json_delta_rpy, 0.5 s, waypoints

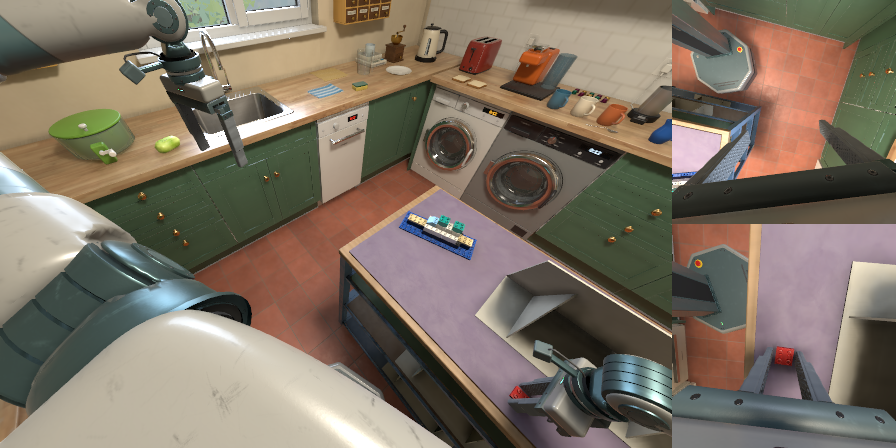R 350 -317 883, 0 0 -100, 92 -40 0, 41. L 400 543 1204, 0 0 -100, 0 100 0, 128. Base. Camera 119 40 1529, 54 32 -78, 51 -86 0

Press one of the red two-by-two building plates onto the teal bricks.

{"right": {"position": {"x": -0.3, "y": 0.1, "z": -0.3}, "rotation": {"roll": 0.0, "pitch": 0.0, "yaw": 0.1}, "grip": 0.01}, "left": {"position": {"x": 0.1, "y": 0.0, "z": 0.0}}, "base": {"forward": 0.0, "left": -0.1, "turn_left": 0.0}}
